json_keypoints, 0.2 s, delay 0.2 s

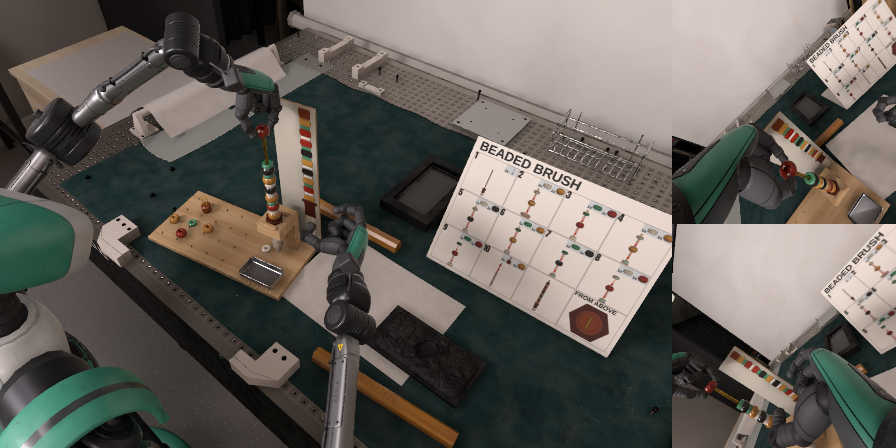R 568 -154 1075, 13 99 0, 99 -13 0, 28, tips 16 17 107, 16 77 108, 6 44 74, -10 40 66, -22 39 60. L 592 11 1174, 0 0 -100, -99 13 0, 11, tips 15 -29 124, 15 -66 125, 7 -45 63, -10 -42 56, -22 -41 51. Base. Camera 116 -598 1706, 52 47 -72, 66 -75 -1
{"right": {"points": [552.7, -273.3, 1075.0, 544.2, -151.2, 1075.2, 592.0, -157.4, 1075.1], "thumb": [15.7, 17.1, 106.7], "index": [16.4, 76.7, 107.8], "middle": [6.5, 43.9, 74.4], "ring": [-10.2, 40.1, 65.7], "little": [-21.6, 38.7, 59.6]}, "left": {"points": [590.9, 10.7, 1293.9, 576.1, 12.7, 1173.8, 606.9, 8.8, 1174.0], "thumb": [14.8, -29.2, 123.7], "index": [14.9, -65.6, 124.9], "middle": [6.7, -44.8, 63.2], "ring": [-9.7, -42.1, 56.4], "little": [-21.6, -41.1, 50.8]}, "base": [0.0, 0.0, 0.000]}

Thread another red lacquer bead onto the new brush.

{"right": {"thumb": [15.6, 17.1, 106.7], "index": [16.9, 76.9, 107.9], "middle": [6.5, 43.9, 73.7], "ring": [-10.2, 40.1, 65.8], "little": [-21.4, 38.8, 59.7]}, "left": {"points": [590.5, 9.4, 1285.0, 581.1, 10.7, 1165.0, 601.0, 8.2, 1165.1], "thumb": [15.4, -39.6, 121.2], "index": [16.5, -55.8, 122.5], "middle": [6.7, -44.9, 63.1], "ring": [-9.8, -42.3, 56.3], "little": [-20.9, -40.3, 51.4]}, "base": [0.0, 0.1, 0.000]}
